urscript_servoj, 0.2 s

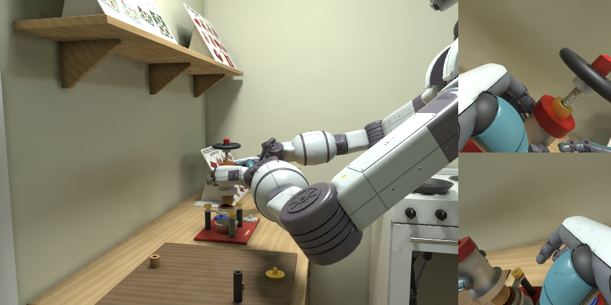R joints 64 54 -57 80 129 -37 -4, 786 -249 166, -9 85 -52, 99 13 4, 58, tips 22 4 153, 22 110 154, 8 54 93. L joints 65 29 -71 103 -9 -45 145, 776 -126 206, 41 -85 -34, -90 -44 -1, 41, tips 22 -25 153, 30 -86 154, 6 -87 155. Torso joints 520. Base. Camera 281 1089 457, 37 -92 -12, -93 -37 -1
servoj([1.1098, 0.9503, -0.9952, 1.4038, 2.2504, -0.6411, -0.0635]) # right
rq_move(130) # right
set_thumb([0.022, 0.004, 0.153]) # right
set_index([0.022, 0.110, 0.154]) # right
set_middle([0.008, 0.054, 0.093]) # right
servoj([1.1392, 0.4983, -1.2339, 1.7944, -0.1577, -0.7915, 2.5278]) # left
rq_move(166) # left
set_thumb([0.022, -0.025, 0.153]) # left
set_index([0.030, -0.086, 0.154]) # left
set_middle([0.006, -0.087, 0.155]) # left
set_torso([0.520])
set_base([0.000, 0.000, 0.0000])

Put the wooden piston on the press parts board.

servoj([1.0568, 0.8960, -0.9251, 1.3376, 2.3520, -0.7010, -0.1196]) # right
rq_move(153) # right
set_thumb([0.022, 0.012, 0.154]) # right
set_index([0.022, 0.100, 0.155]) # right
set_middle([0.008, 0.054, 0.092]) # right
servoj([1.1387, 0.5001, -1.2332, 1.7980, -0.1571, -0.7923, 2.5284]) # left
rq_move(198) # left
set_thumb([0.029, -0.070, 0.137]) # left
set_index([0.029, -0.057, 0.145]) # left
set_middle([0.006, -0.071, 0.149]) # left
